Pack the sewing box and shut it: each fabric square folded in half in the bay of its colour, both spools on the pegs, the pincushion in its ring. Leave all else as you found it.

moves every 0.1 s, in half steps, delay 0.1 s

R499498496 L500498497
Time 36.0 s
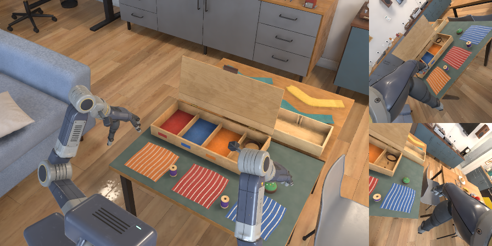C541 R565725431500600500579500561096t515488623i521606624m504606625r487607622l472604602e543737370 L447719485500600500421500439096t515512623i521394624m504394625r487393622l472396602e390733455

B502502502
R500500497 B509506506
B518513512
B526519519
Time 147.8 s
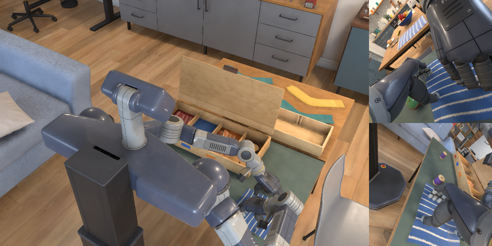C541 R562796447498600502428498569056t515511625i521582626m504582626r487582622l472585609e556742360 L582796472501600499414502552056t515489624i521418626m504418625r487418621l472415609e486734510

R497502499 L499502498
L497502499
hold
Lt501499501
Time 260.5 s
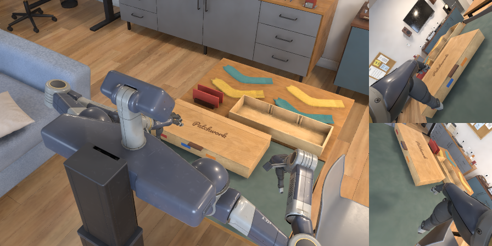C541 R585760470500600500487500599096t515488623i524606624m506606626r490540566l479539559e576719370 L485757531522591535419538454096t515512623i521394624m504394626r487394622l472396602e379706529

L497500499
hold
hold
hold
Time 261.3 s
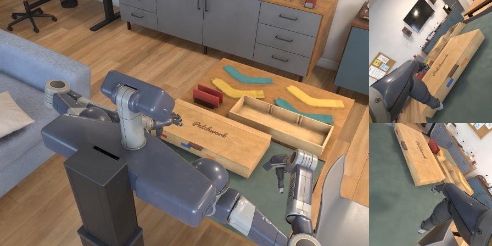C541 R585760470500600500487500599096t515488623i524606624m506606626r490540566l479539559e576719370 L485757531522591535420538454096t515512623i521394624m504394626r487394622l472396602e379706528

hold
hold
hold
hold
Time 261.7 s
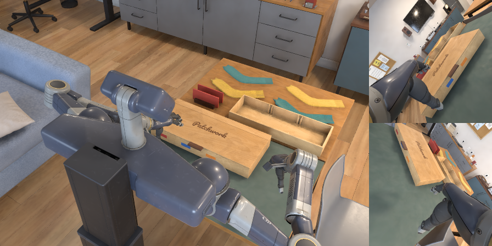C541 R585760470500600500487500599096t515488623i524606624m506606626r490540566l479539559e576719370 L485757531522591535420538454096t515512623i521394624m504394626r487394622l472396602e379706528

done
